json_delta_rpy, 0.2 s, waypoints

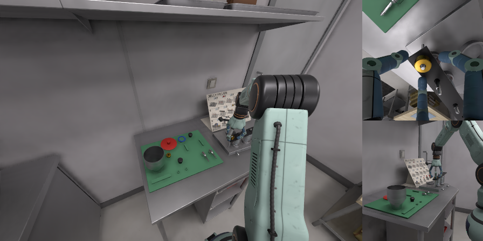R 366 -376 134, 0 0 -100, 27 -96 0, 57, tips 0 -35 147, 31 21 146, -33 19 146. Base. Camera 48 167 665, 70 -39 -60, -49 -87 0

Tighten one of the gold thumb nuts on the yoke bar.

{"arm": {"position": {"x": 0.0, "y": -0.2, "z": 0.0}, "grip": 0.37, "thumb": {"thumb_x": 0.0, "thumb_y": 1.3, "thumb_z": 0.0}, "index": {"index_x": -2.5, "index_y": -4.5, "index_z": 0.8}, "middle": {"middle_x": 1.6, "middle_y": -1.1, "middle_z": 0.6}}, "base": {"forward": -0.1, "left": -0.2, "turn_left": 0.0}}
